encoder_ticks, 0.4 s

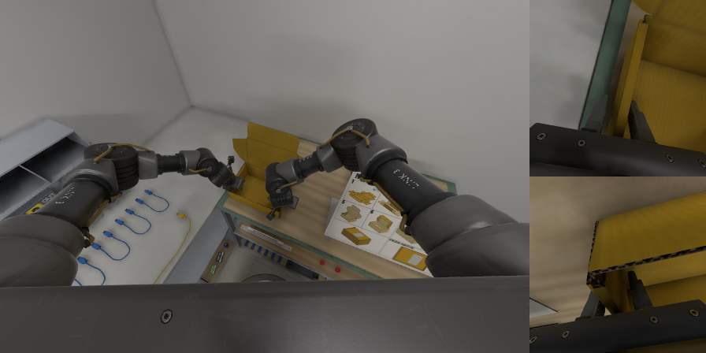R joints 76 0 -125 90 -68 -36 31, 493 -103 44, 38 -19 -90, 44 90 0, 32. L joints 68 21 -107 81 -40 -29 -64, 587 119 43, 38 -17 -91, -41 -91 0, 32. Torso joints 869. Base. Head -1 54. Camera 123 -2 754, 58 -1 -81, -2 -100 0
2912,2048,620,3067,1278,1637,2404,32,2825,2288,836,2973,1596,1716,1321,32,869,0,0,2048,2035,2668

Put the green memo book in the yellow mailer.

2989,2009,616,3192,1198,1676,2566,32,2867,2346,856,3127,1528,1656,1403,32,868,0,0,2048,2035,2668
